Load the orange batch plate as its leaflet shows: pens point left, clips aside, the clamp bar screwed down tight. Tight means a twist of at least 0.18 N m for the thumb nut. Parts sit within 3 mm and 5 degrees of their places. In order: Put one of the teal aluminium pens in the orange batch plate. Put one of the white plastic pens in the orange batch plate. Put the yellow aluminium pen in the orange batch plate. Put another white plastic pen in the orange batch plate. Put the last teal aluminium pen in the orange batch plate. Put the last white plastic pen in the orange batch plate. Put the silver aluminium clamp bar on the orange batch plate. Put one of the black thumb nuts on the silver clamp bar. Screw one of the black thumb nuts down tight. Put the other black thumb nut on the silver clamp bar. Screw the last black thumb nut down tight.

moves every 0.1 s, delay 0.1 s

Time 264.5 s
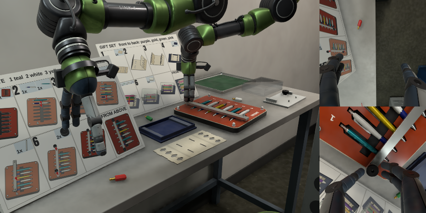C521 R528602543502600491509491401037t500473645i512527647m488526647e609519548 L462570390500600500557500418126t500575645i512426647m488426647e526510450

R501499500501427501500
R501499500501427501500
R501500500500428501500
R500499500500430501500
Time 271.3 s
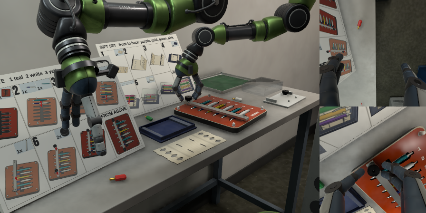C521 R528602543508600503595492530038t500473645i512529646m488526646e625529555 L462570389500600500557500418126t500575645i512426647m488426647e526510450

R502499499500442500500
R501499499500433500500
R501499499499429501500
R501498498499427501500
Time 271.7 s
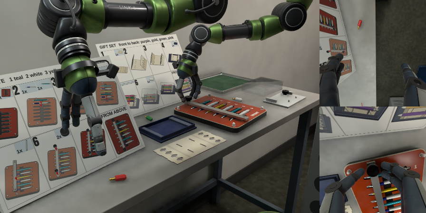C521 R528602543506600508569490571037t500473645i512527646m488526646e622527557 L462570390500600500557500418126t500575645i512426647m488426647e526510450

R502498499499427500500
R502498499499427500500
R502498500499427499500
R503498500499427499500
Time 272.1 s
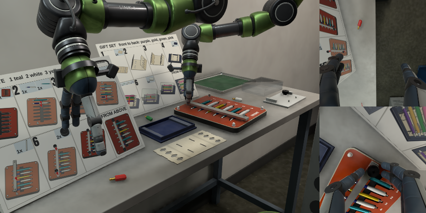C521 R528602543499600510499490600037t500473645i512527646m488526646e613522558 L462570390500600500557500418126t500575645i512426647m488426647e526510450

R503498500499427499500
R504498500499427499500
R503498500500427499500
R503498500500427499500
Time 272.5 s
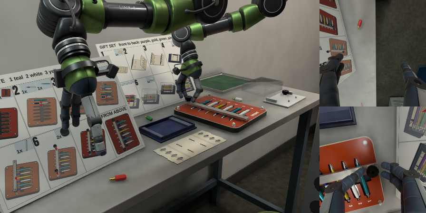C521 R528602543493600506429491570037t500473645i512527646m488526646e601514556 L462570390500600500557500418126t500575645i512426647m488426647e526510450

R503498500501427499500
R503498500501427499500
R503498500501427499500
R503498501501427499500
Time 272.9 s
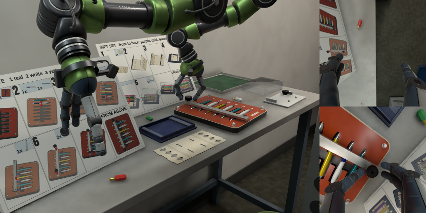C521 R528602543491600499400491499037t500473645i512527646m488526646e593506552 L462570390500600500557500418126t500575645i512426647m488426647e526510450

R503498501501428499500
R503498501501428500500
R502498501501428500500
R502499501501427500500
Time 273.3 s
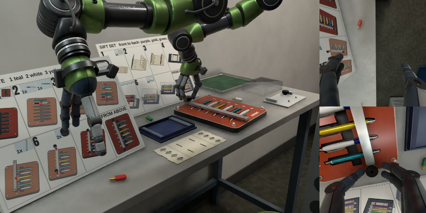C521 R528602543494600493430491430037t500473645i512527646m488526646e598510548 L462570390500600500557500418126t500575645i512426647m488426647e526510450

R502498501501427500500
R501498501501427500500
R501498501501427501500
R501499501501427501500
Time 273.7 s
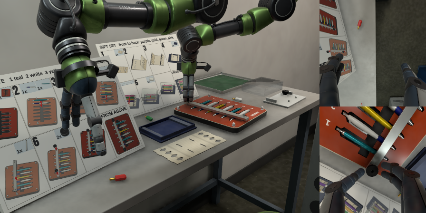C521 R528602543501600491500491400037t500473645i512527646m488526646e609519548 L462570390500600500557500418126t500575645i512426647m488426647e526510450

R502500500501427501500
R501500500501427501500
R501500500500427501500
R500499500500430502500
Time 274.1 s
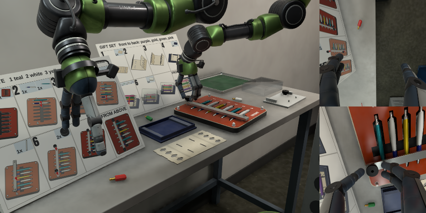C521 R529602543507600494570491429037t500473645i512527646m488526646e620526551 L462570390500600500557500418126t500575645i512426647m488426647e526510450

R499498501500448502500
R499498501500469502500
hold
hold
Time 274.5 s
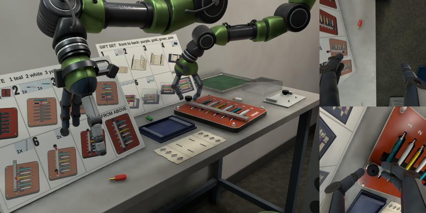C521 R528602543508600500598492483037t500473645i512527646m488526646e625528553 L462570390500600500557500418126t500575645i512426647m488426647e526510450

hold
hold
R502500500t500502500i500497500m500498500
R503501501500503500500t500504500i500496500m500496500
R503501501500518500500
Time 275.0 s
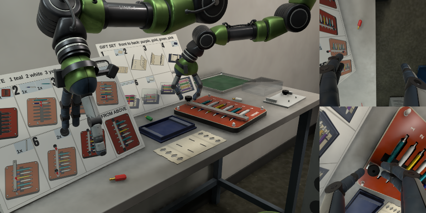C521 R528602543508600500599492487035t500474645i512526646m488526646e625529554 L462570390500600500557500418126t500575645i512426647m488426647e526510450

R502501501500535500500t500504501i500496501m500496501
R501500501500550500500t500504501i500496501m500496501
R501499501500557501500t500504500i500496500m500496500
R501499501501560501500t500501500i500494500m500494500
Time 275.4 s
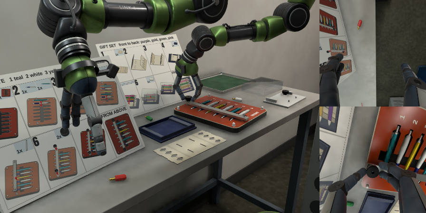C521 R529602543508600496588491454026t500478646i512521647m488521647e624528553 L462570390500600500557500418126t500575645i512426647m488426647e526510450

R501499501501561501500i500494500m500494500
R502499501501561500500t500499500i500495500m500495500
R502499501501561500500i500494500m500499500
R502499500501560500500t500503499i500499499m500496498
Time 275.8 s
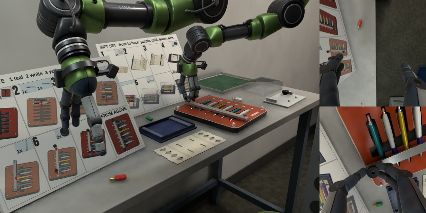C521 R529602543504600492542491410022t500478646i512516647m488517647e617524550 L462570390500600500557500418126t500575645i512426647m488426647e526510450

R501499500501560500500t500507498i500496498m500494498
R501499500500561500500t500510497i500494497m500491497
R501499500500561500500
R501498500500561500500
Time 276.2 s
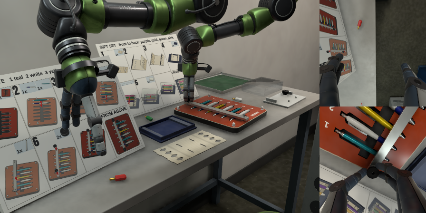C521 R529603543498600492479492403019t500480645i512515646m488517647e607518548 L462570390500600500557500418126t500575645i512426647m488426647e526510450

R501498500500561500500
R501498500500561500500
R501498500499561500500
R502497500499561500500
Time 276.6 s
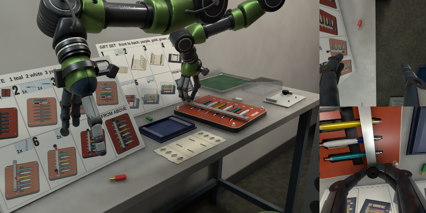C521 R529603543493600495424492435019t500480645i512514646m488517647e598510548 L462570389500600500557500418126t500575645i512426647m488426647e526510450

R502497500499561500500
R502497500499561500500
R501498499499561500500
R501498500499561500500
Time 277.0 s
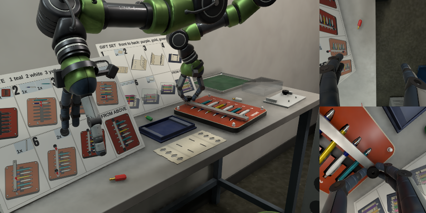C521 R529603543491600500401491494019t500480645i512514646m488517647e593506551 L462570390500600500557500418126t500575645i512426647m488426647e526510450

R501498500498561500500
R501498500498561500500
R501498499498562501500
R501498498499562501500
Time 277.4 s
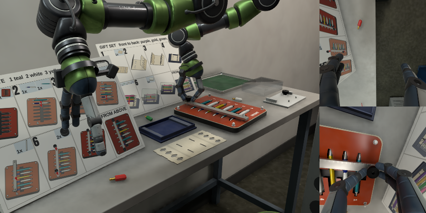C521 R528603543493600505417491555018t500480645i512514646m488517647e596509555 L462570390500600500557500418126t500575645i512426647m488426647e526510450

R502498498499562501500
R502498499499561501500
R501498499498561501500
R501498499498561501500
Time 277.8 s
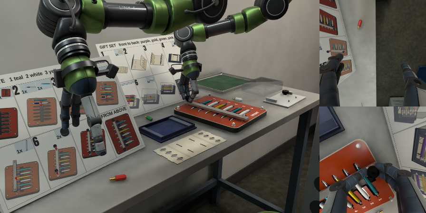C521 R528603543497600509468490594018t500481645i512514646m488517647e606518557 L462570390500600500557500418126t500575645i512426647m488426647e526510450

R501498499499562502500
R501498499499562502500
R501498499499561502500
R501498499499561502500
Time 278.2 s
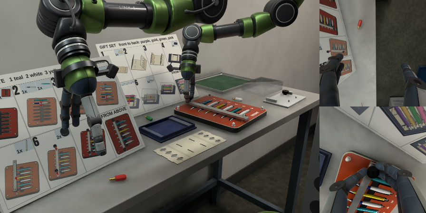C521 R528603543503600509532490594018t500480645i512514646m488517647e616524558 L462570390500600500557500418126t500575645i512426647m488426647e526510450

R501498498499561502500
R501498498500561502500
R501498498499558502500
R500497498499543502500
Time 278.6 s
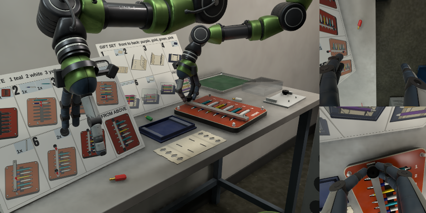C521 R528603544508599506582490556018t500480645i512514646m488517647e623528557 L462570390500600500557500418126t500575645i512426647m488426647e526510450

hold
R500497498500511502500
Ri500496499m500491497
hold
